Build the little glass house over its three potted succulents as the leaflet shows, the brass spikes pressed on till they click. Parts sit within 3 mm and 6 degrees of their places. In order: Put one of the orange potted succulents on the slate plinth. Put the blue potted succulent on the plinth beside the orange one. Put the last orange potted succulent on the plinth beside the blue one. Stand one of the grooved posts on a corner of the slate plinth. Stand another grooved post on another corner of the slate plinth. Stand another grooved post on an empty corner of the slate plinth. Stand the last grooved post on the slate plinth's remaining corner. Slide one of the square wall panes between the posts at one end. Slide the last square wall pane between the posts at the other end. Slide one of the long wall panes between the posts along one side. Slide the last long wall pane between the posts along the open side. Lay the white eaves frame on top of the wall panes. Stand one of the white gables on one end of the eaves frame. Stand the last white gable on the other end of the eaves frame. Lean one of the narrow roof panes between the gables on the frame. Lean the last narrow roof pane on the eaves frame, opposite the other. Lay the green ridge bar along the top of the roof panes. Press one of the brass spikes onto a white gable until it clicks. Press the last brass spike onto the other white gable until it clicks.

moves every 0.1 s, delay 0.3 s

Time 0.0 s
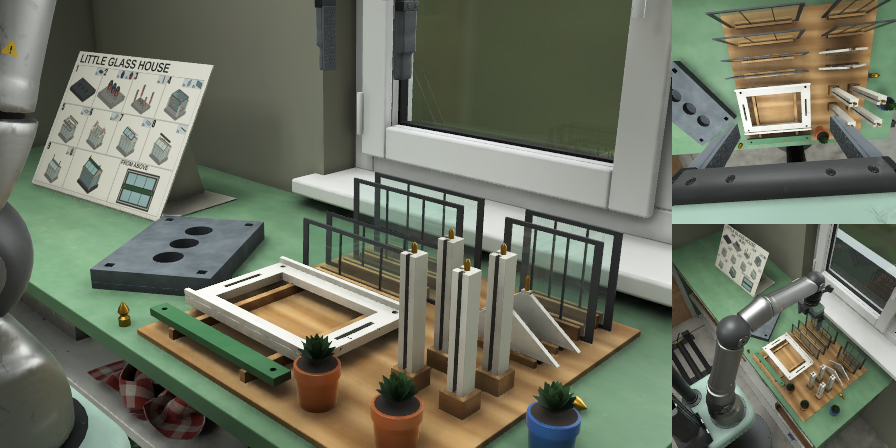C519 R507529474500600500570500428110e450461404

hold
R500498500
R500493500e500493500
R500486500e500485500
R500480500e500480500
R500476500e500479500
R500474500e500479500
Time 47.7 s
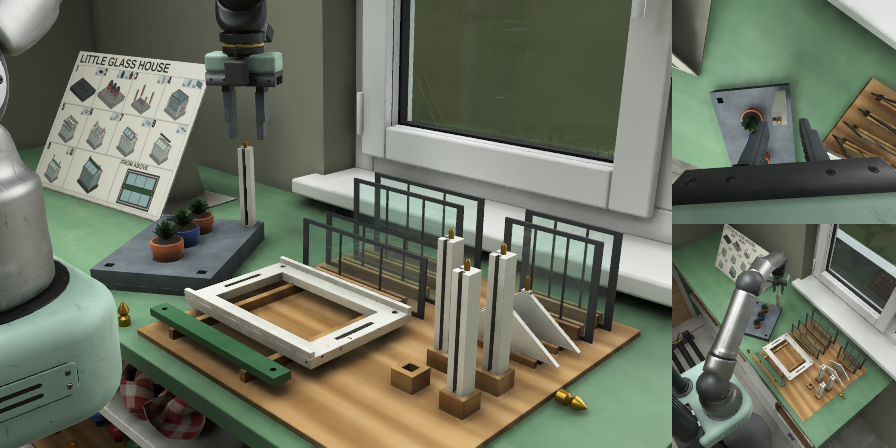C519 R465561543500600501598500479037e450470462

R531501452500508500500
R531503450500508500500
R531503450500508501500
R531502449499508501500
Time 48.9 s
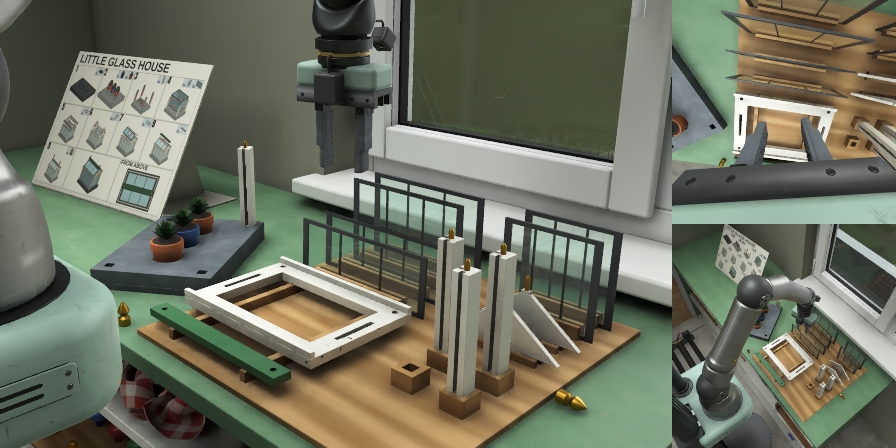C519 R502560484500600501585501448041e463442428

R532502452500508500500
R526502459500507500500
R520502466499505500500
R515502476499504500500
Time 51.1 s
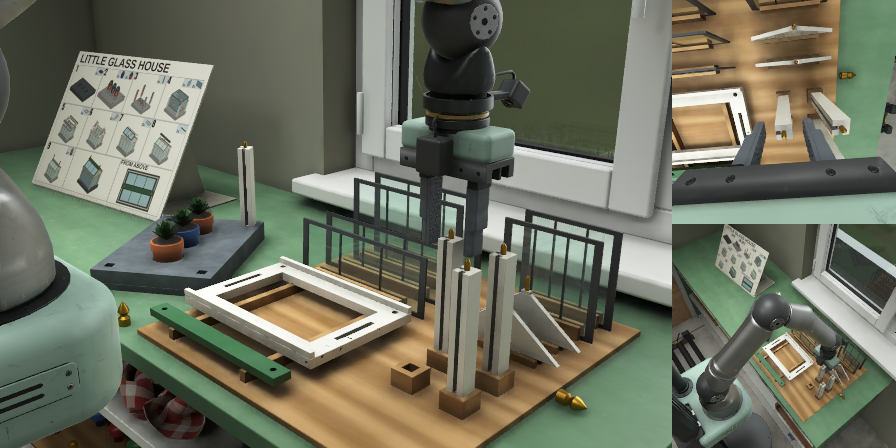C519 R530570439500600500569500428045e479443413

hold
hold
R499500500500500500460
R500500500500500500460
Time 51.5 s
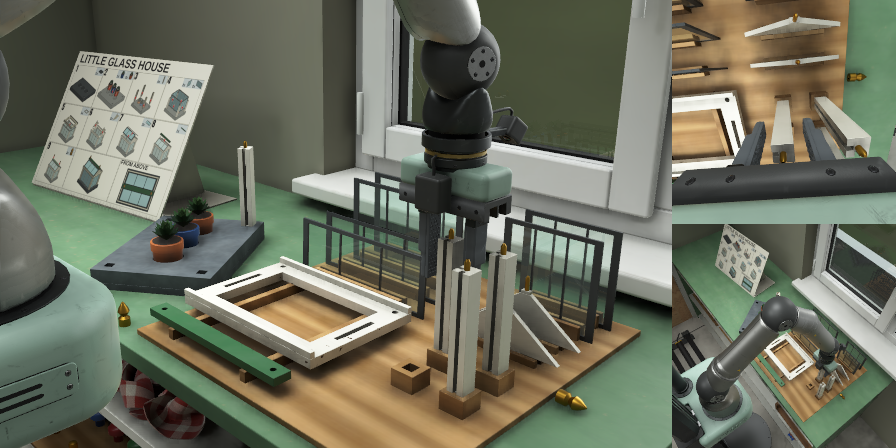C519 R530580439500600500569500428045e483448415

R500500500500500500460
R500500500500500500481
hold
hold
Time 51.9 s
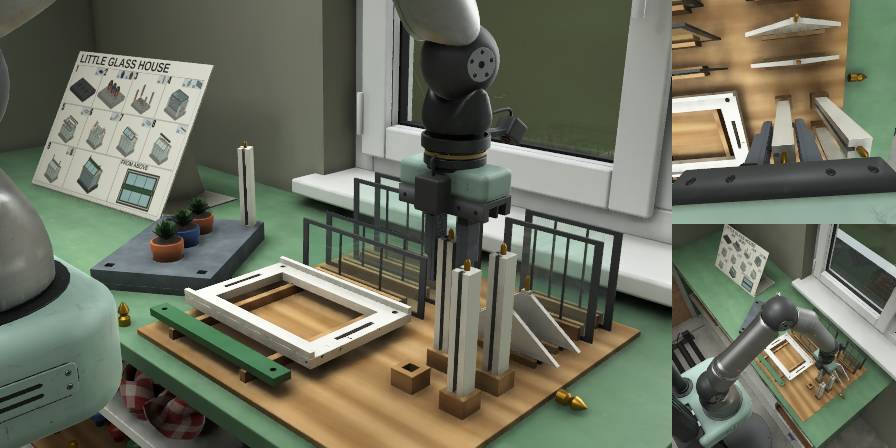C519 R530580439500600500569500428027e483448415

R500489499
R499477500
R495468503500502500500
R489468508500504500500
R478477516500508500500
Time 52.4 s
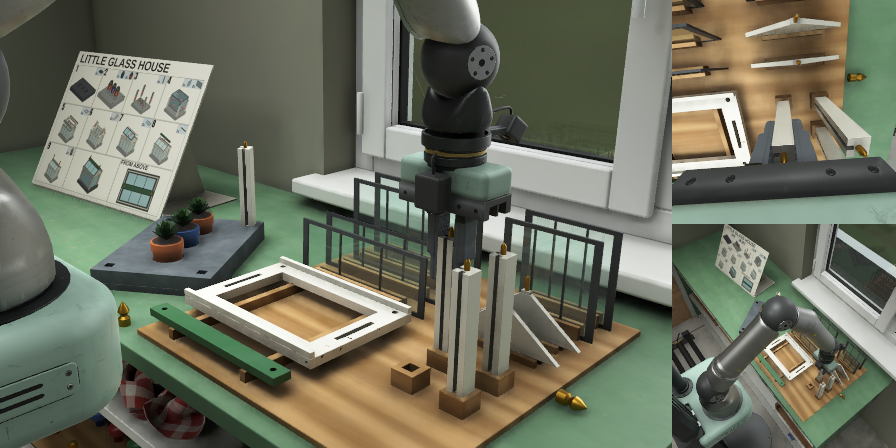C519 R530578439500600500569500428020e482447414

R468489524499511501500
R460497530499514501500
R455501532500516500500
R452502534501517500500
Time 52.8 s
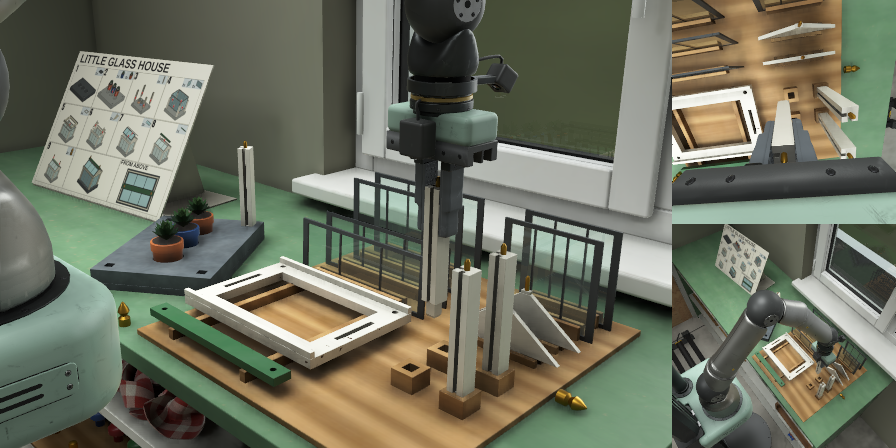C519 R525565442501600501564500423020e472439413

R452502535500517500500
R452502535500517500500
R452502534500517500500
R453502533500517501500
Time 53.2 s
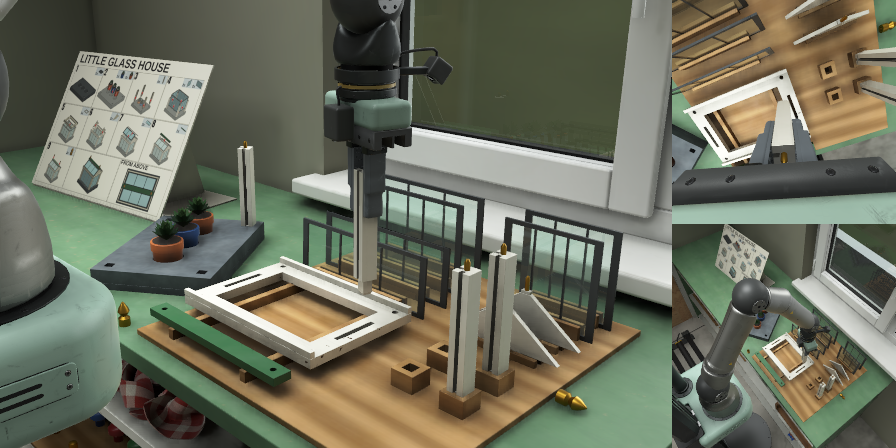C519 R505565456500600500544500410020e461437420

R453503534500516501500
R453503535501517500500
R454502534501517500500
R460501530500515500500
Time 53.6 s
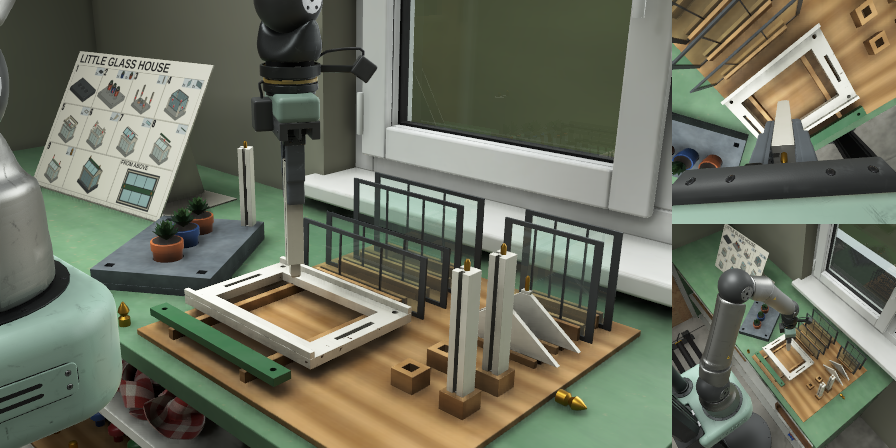C519 R487566470501600500522500403020e449437428

R466501525500512500500
R472502521500510500500
R477505517501509500500
R483510513501506501500
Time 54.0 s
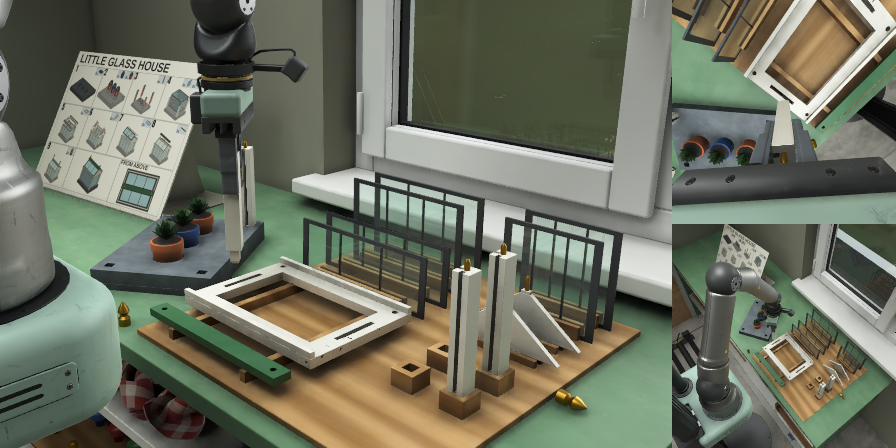C519 R464567486501600500495500400020e438439435

R489513509500504501500
R495509504500502500500
R498503501
hold
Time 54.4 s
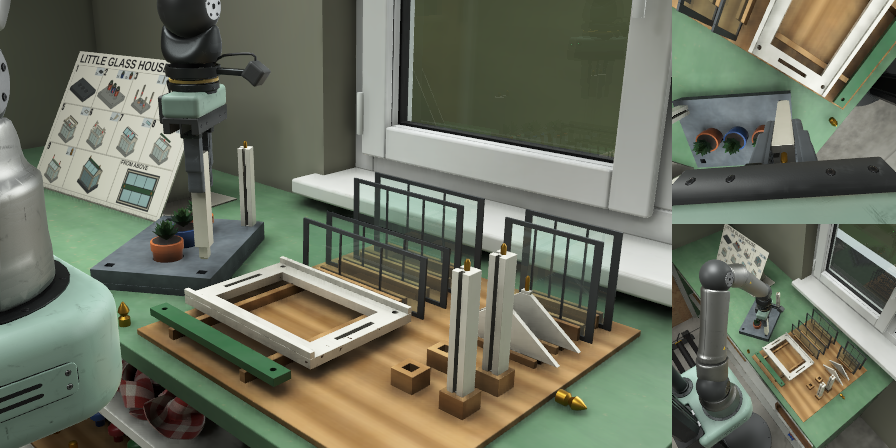C519 R454569493501600500482500402020e432442440

hold
hold
R501502499
R501505500
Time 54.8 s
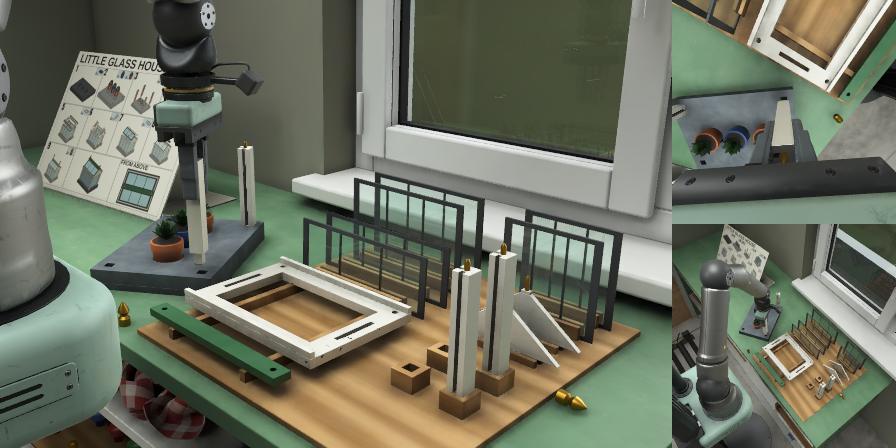C519 R452572495500600500480500402020e431443442

R501506500
R501505500
R501505500
R500506500
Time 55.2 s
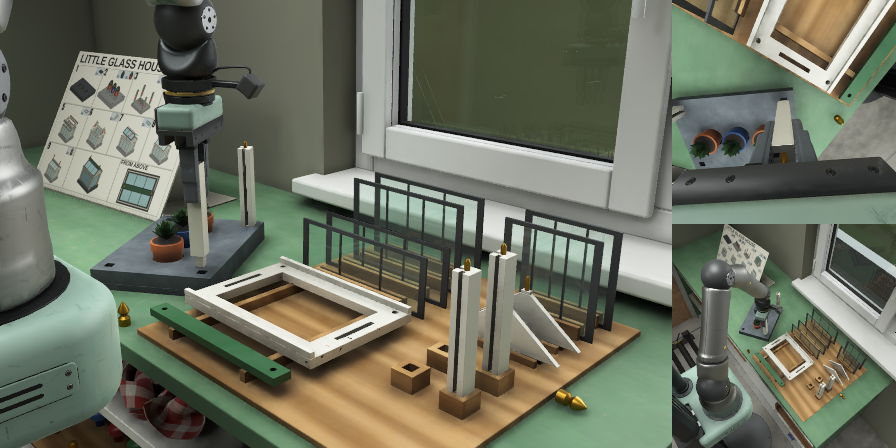C519 R452573495500600500480500402020e432444442

R499506500
R500505500
R500505500
R500505500
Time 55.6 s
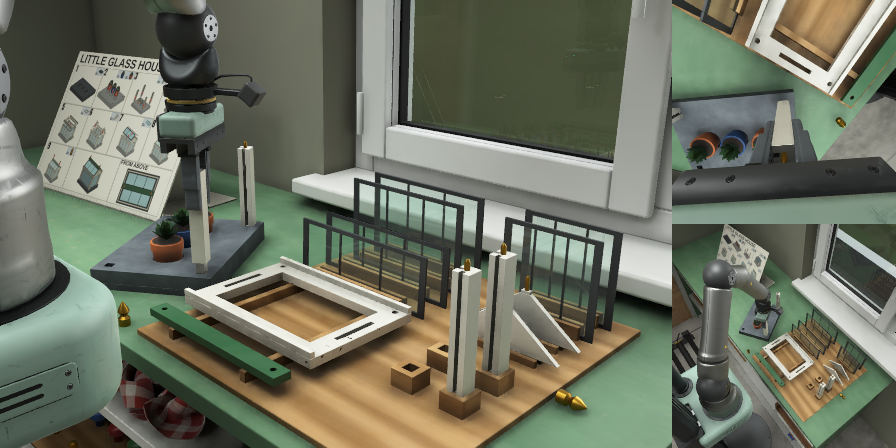C519 R453576495500600500480500402020e432445444

R500506501
R500506500
R500505500
R500503500
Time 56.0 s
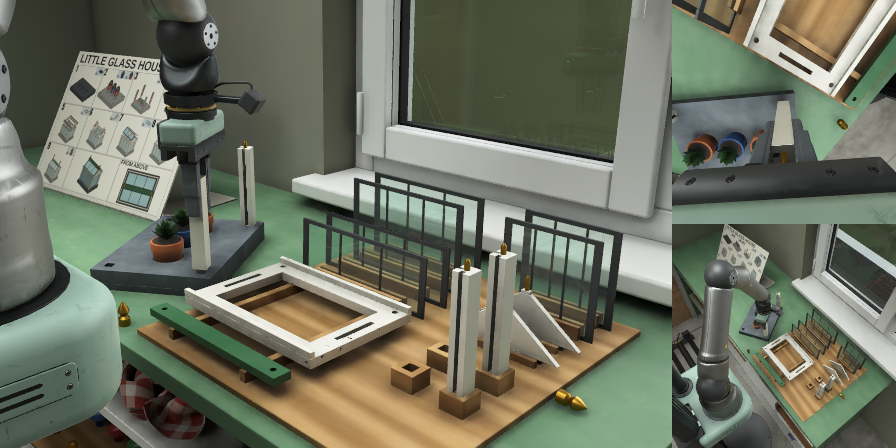C519 R453578495500600500480500402020e432446445

hold
hold
R500500500
hold
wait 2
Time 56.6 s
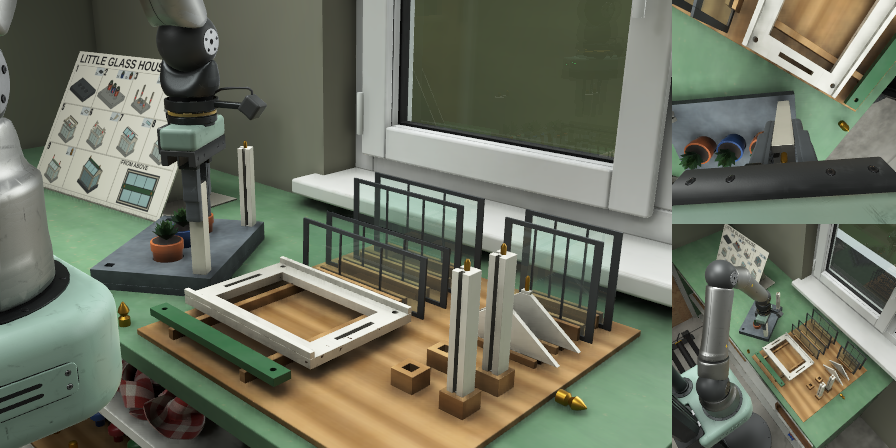C519 R453580495500600500480500402020e433447447

R500500500500500500517
hold
hold
hold
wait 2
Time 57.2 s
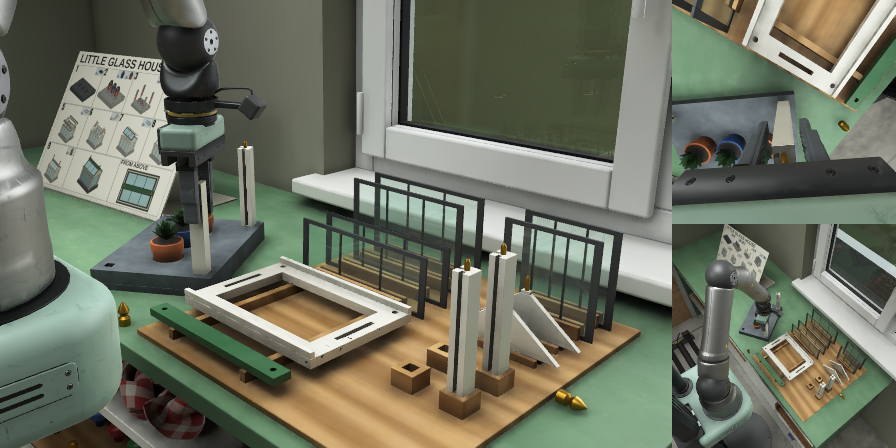C519 R453580495500600500480500402037e433447446

R500490500
R500478500
R500469500
R502465499
R508464495499498500500
R515467489499495500500
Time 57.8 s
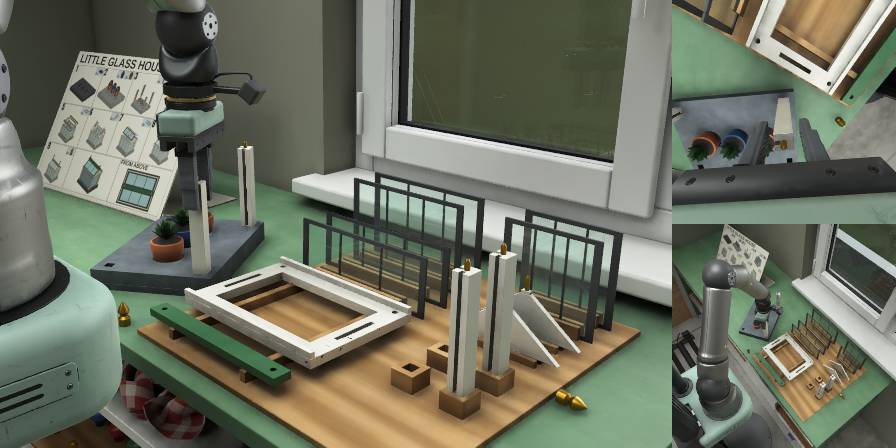C519 R453573495500600500480500402037e432445444

R525479481500492500500
R534492474500490500505
R541499469500487500500
R546502466500486500500
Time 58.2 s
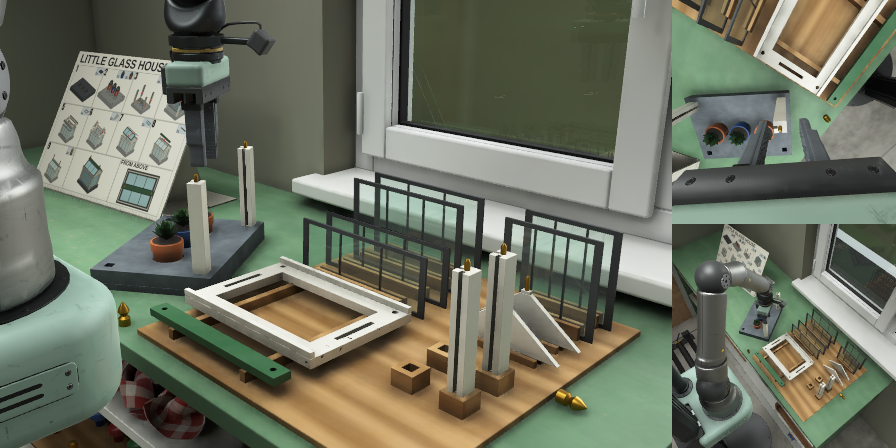C519 R456560492500600500484500401037e432437433

R547502464500486500500
R546502463500485500500
R546503463499485500500
R547503464499485500500
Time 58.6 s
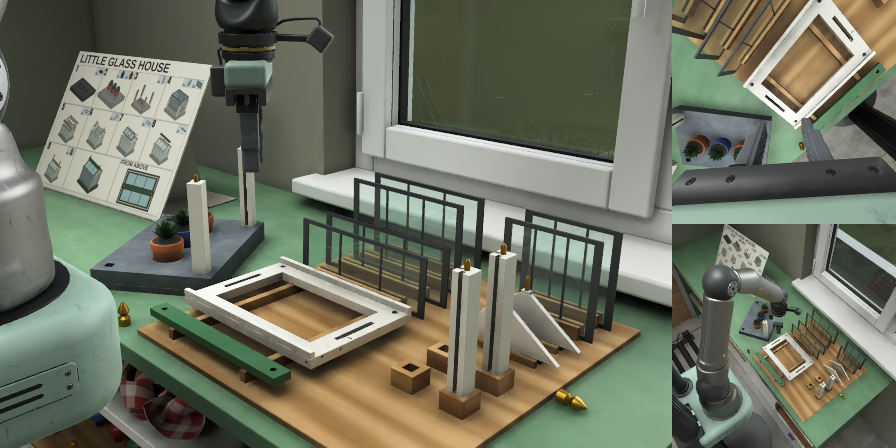C519 R476558477500600501505501400042e440434426

R547503464500485500500
R547503464500485499500
R547503464500485499500
R547503464500485500504
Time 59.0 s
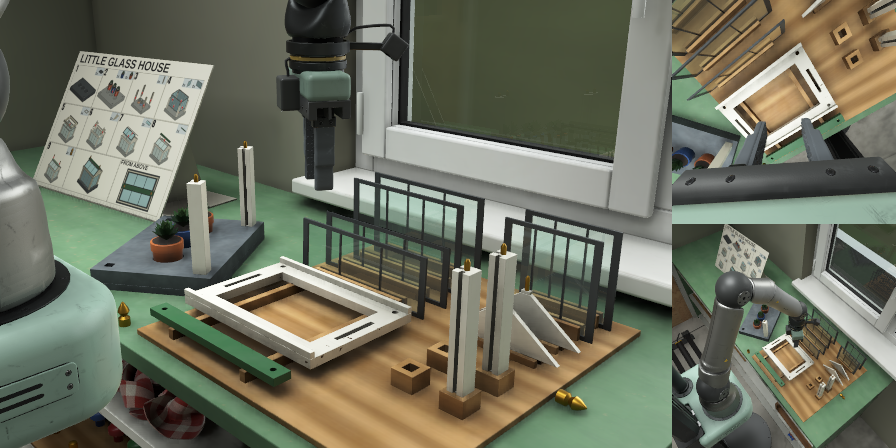C519 R497559461499600500528500404042e451434421

R547503464500486500500
R545503466500486500500
R538502471500488500500
R530501476500490499500
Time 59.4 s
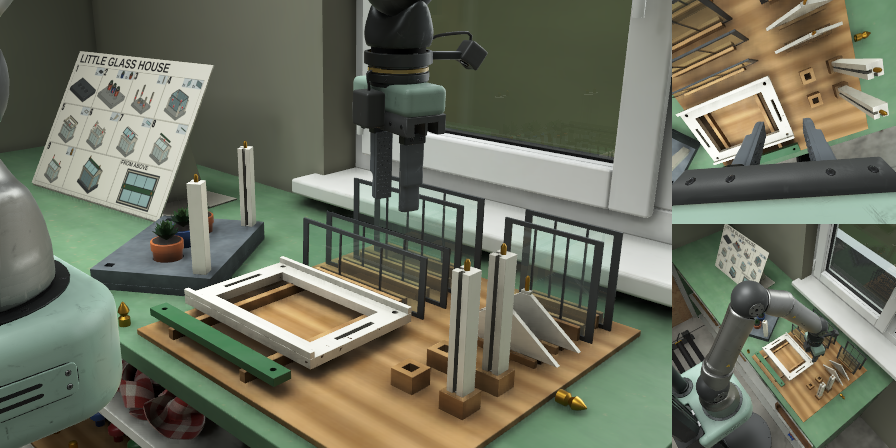C519 R518560445500600501549501413046e463435415

R521501483500493499500
R515501488499495500503
R513501490499496500500
R513502491500496499496
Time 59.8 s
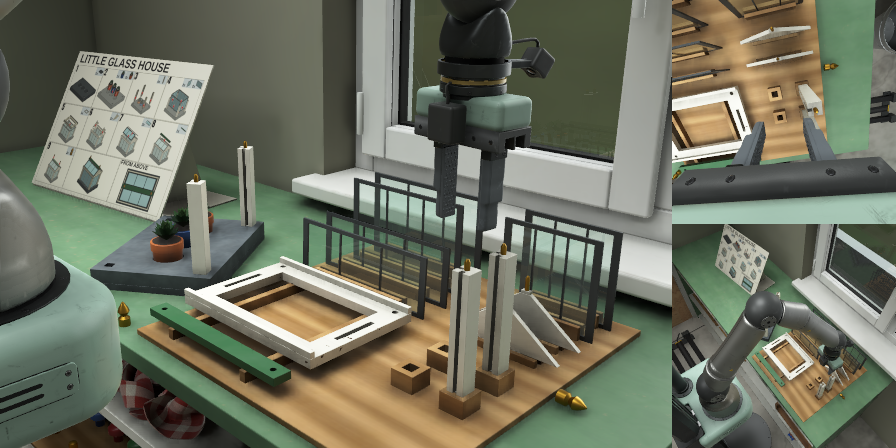C519 R532561434500600501562501422046e473439410

R512504491500496500500
R510505492500497500500
R506503496
hold
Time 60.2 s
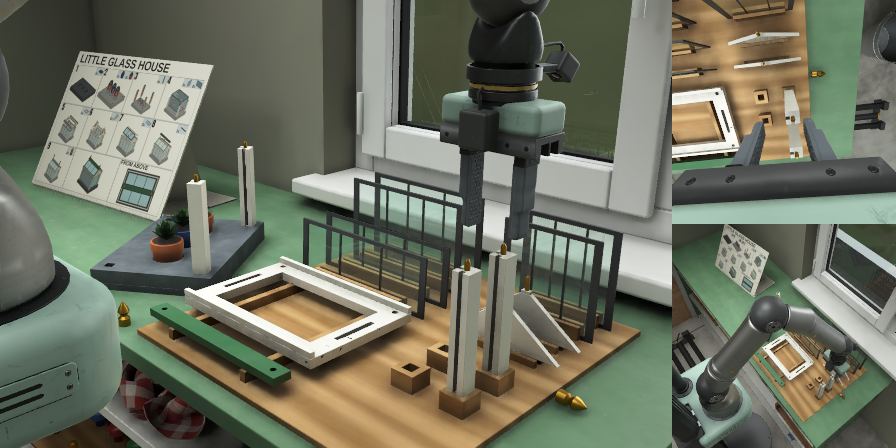C519 R539562429500600500568500426046e477441408

hold
hold
hold
R500512500
R499524500
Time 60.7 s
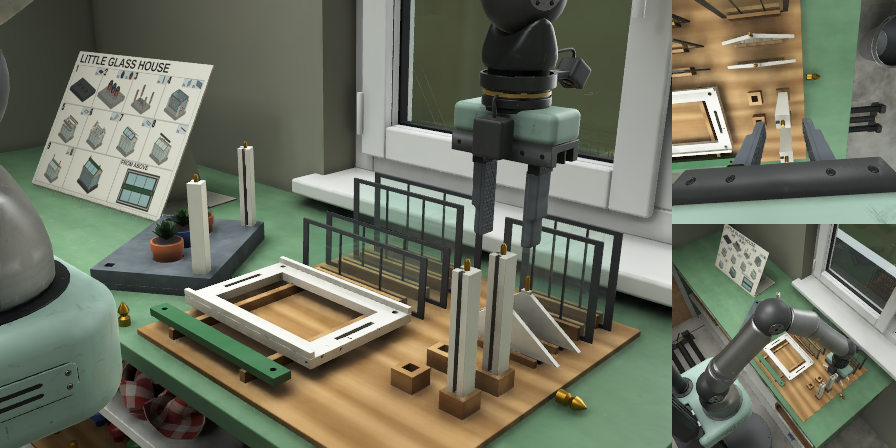C519 R542563427500600500569500428044e480442407

R499530500
R499530500
R500525500
R501517500
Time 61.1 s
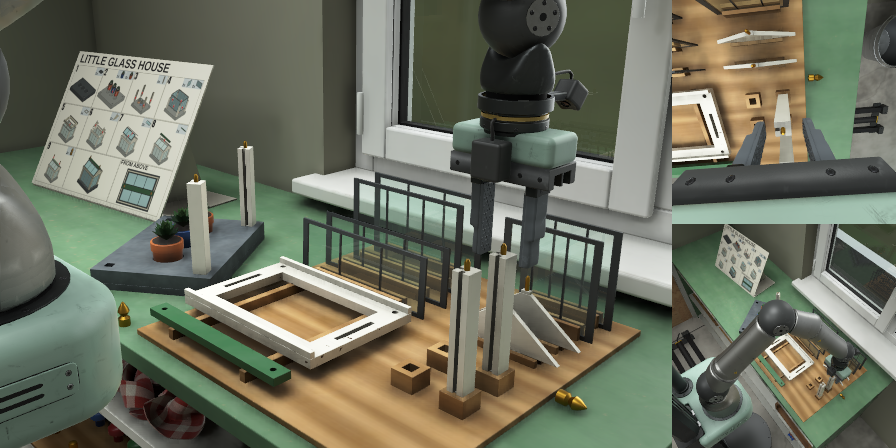C519 R541570427500600500569500428044e482444408

R501508500
hold
hold
R500499500500499500460
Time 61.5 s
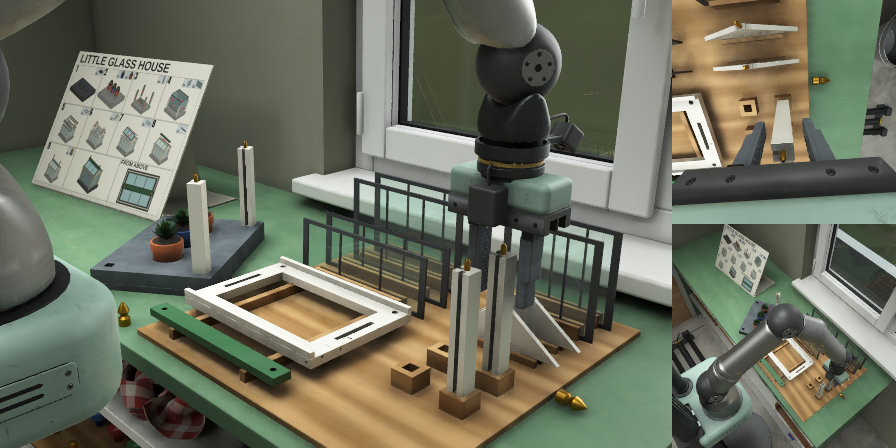C519 R541580427500600500569500428044e488450411

R500500500500499500460
R500500500500500500471
hold
hold
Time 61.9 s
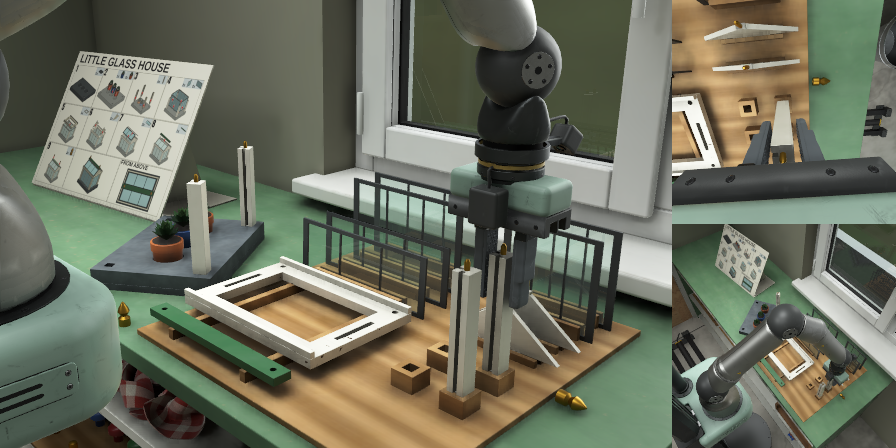C519 R541580427500600500570500429020e488450411

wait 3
R500488500
R498475501
R493466506500497500500
R488465514500493500500
R478474524500488500500
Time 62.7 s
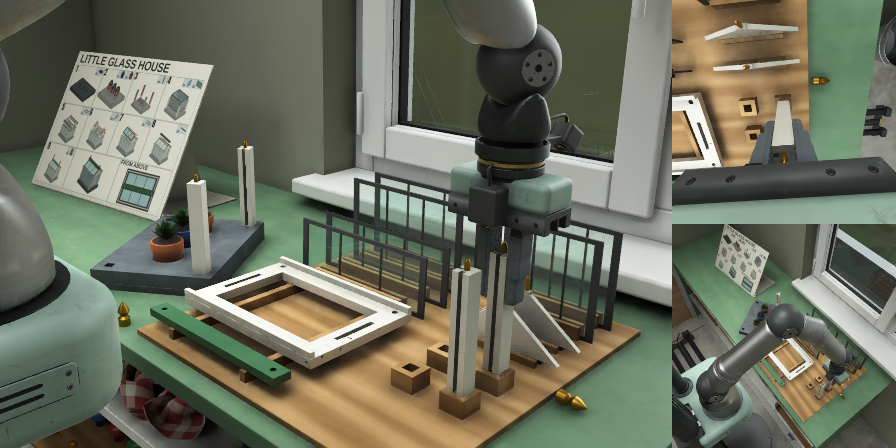C519 R541579427500600500570500428020e487449410

R470486532500484500500
R464494540500480500500
R461496544500478501500
R459496546500478501500
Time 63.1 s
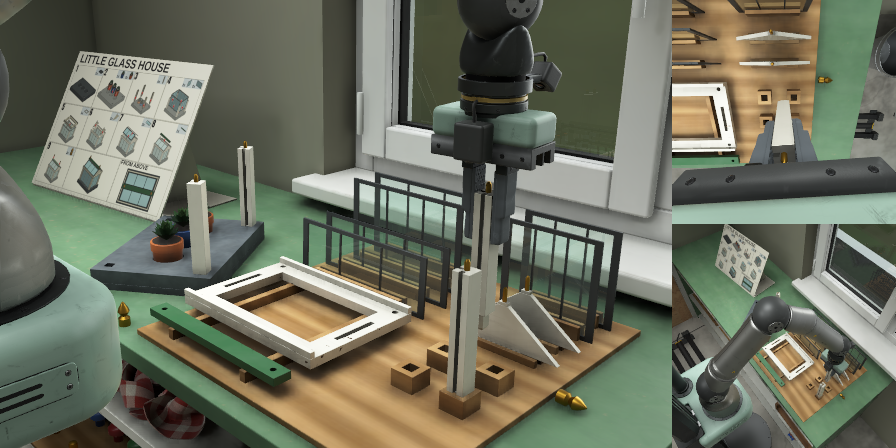C519 R536564433500600500577500436020e477441409

R459497546500478500500
R460497547500477500500
R461496547500477500500
R461496547500478500500
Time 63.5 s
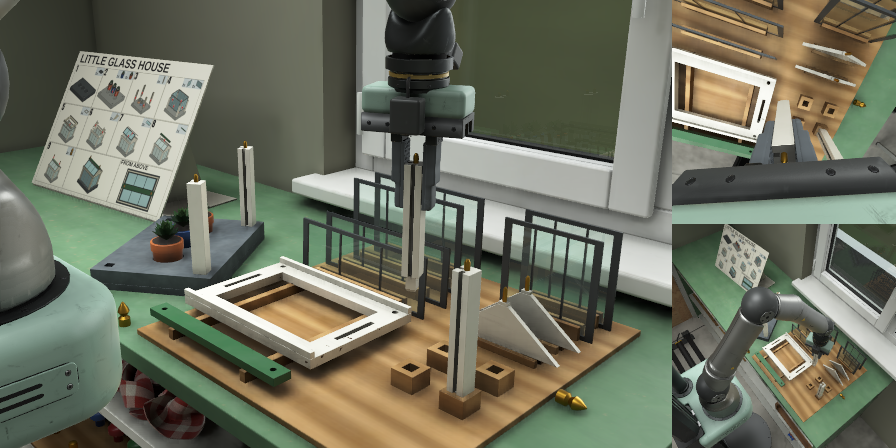C519 R519562452500600500593500464020e469438414

R460497546500478500500
R459497546500477501500
R460496546501477501500
R460497546501478500500
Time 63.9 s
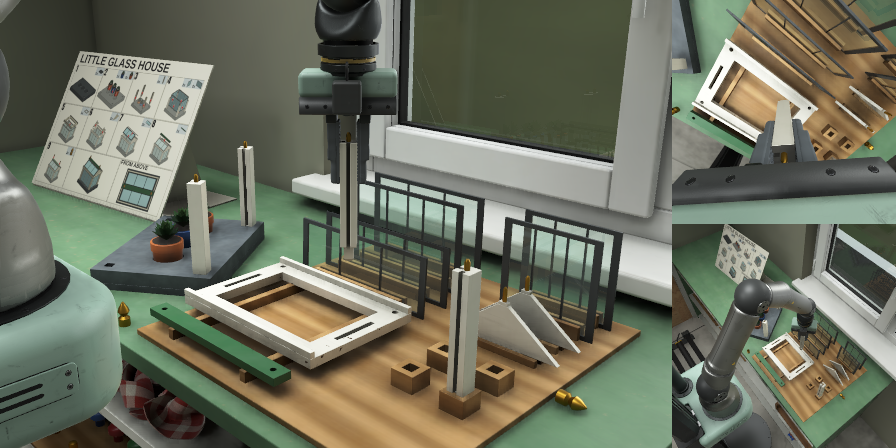C519 R503560470500600500600500494020e463438420

R460498546500478500500
R460497546500477500500
R460496546500477500500
R459496546500478500500e488515526
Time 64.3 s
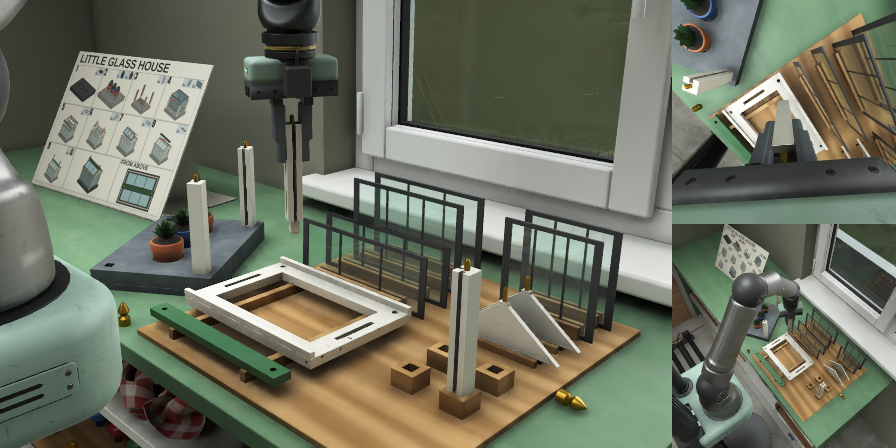C519 R483559492500600500595500533020e459441429

R459497547501478500500e488517527
R460497546501477500500e489519527
R461498546500478500500
R459500547500478500500
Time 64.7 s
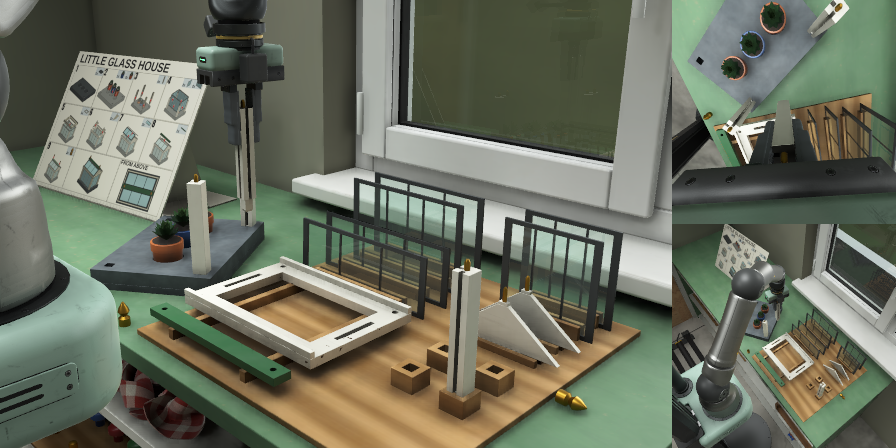C519 R465557513500600499578501563020e455447440

R458502546501478500500
R461504542501479500500
R466507538501481500500
R473519530501485501500
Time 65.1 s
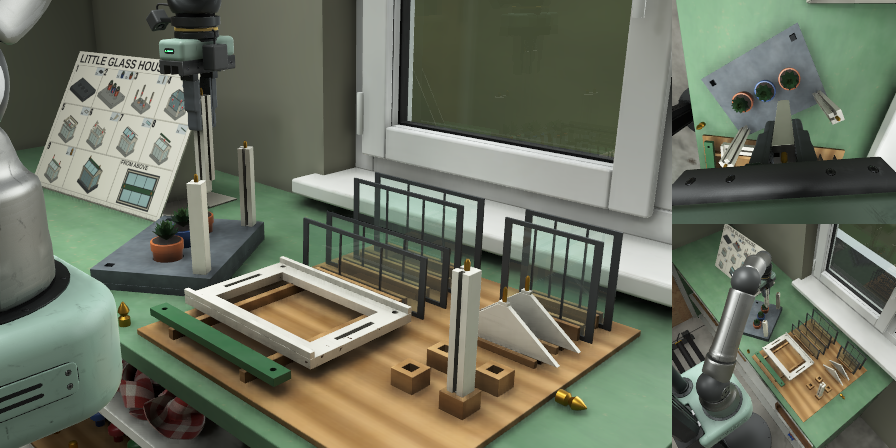C519 R447556533500600499551501586020e450457453

R481531521500490500500
R490533511500495500500
R497527504501498500500
R501514500
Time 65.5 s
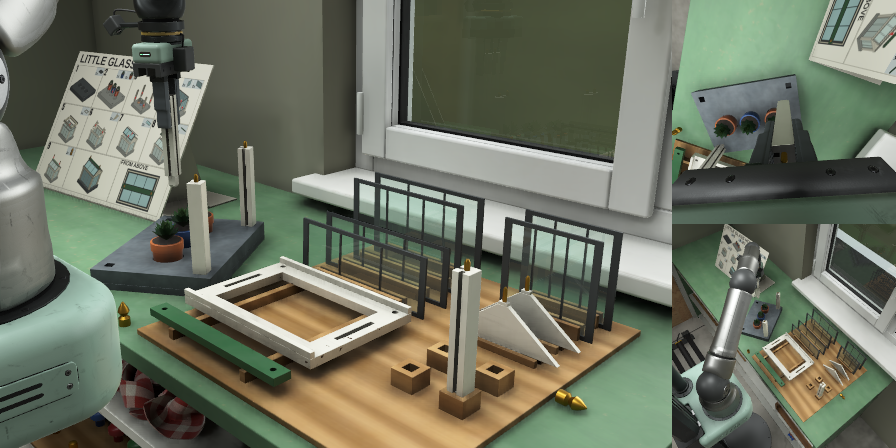C519 R431561550500600499525501597020e443473465

hold
R500500500
hold
R500501499
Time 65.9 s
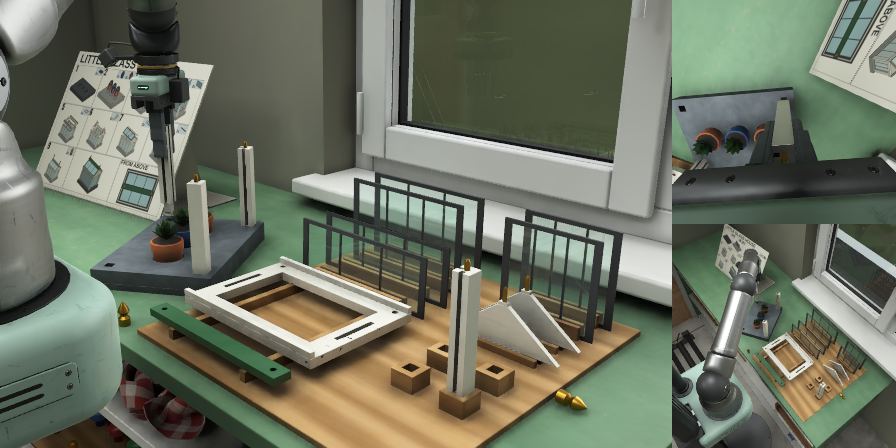C519 R429572552500600499520501598020e441480469

R500503499
R499504500
R499505501
R499506500500500501500
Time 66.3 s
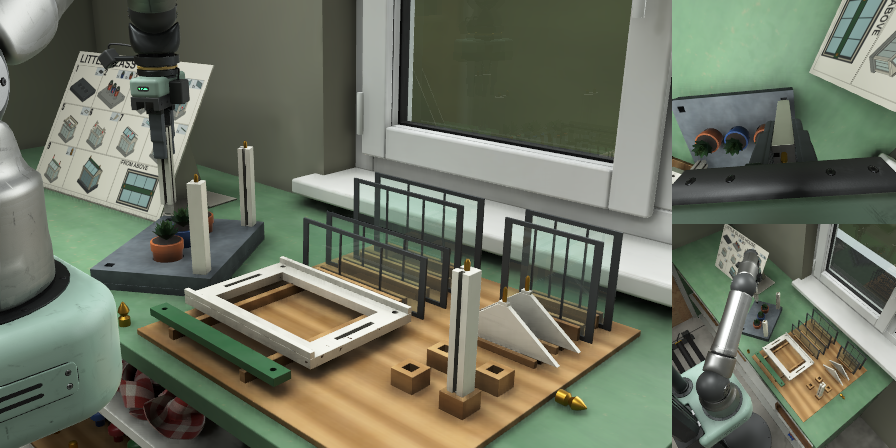C519 R429572552500600500520500598020e441480469

R500506500
R500505500
R500505500
R500506500
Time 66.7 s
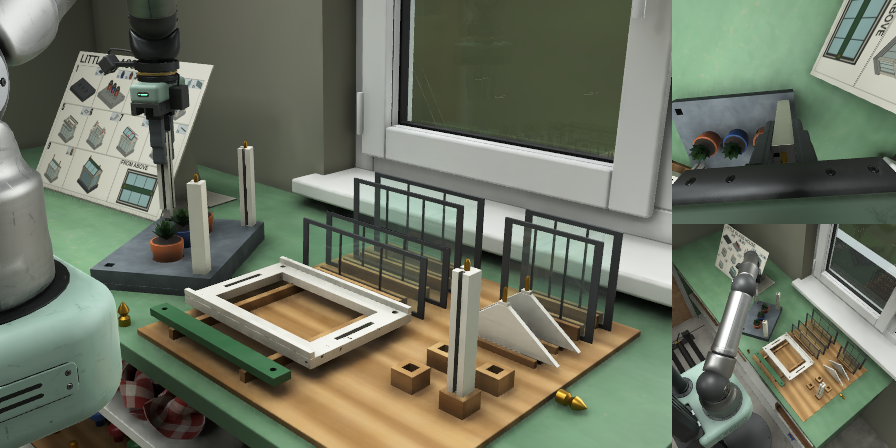C519 R428574552499600500520500598020e441482470

R500506500
R500505500
R500505500
R500506500
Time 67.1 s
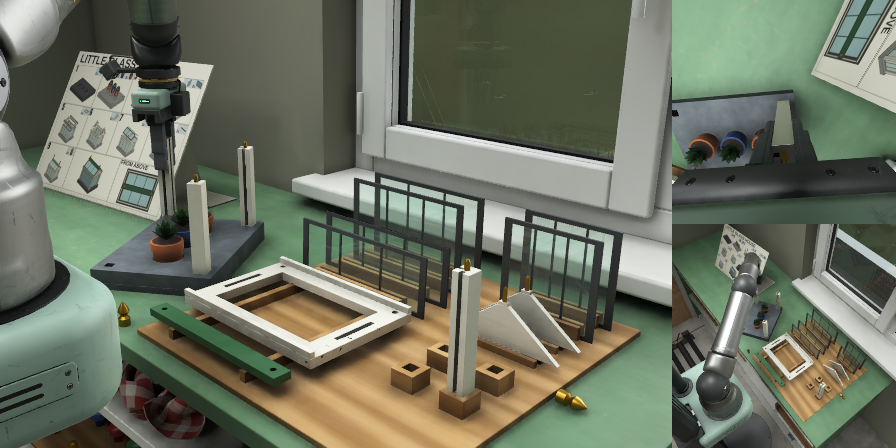C519 R429577552499600500520500598020e441483470

R499505500
hold
hold
R500502500500500500517
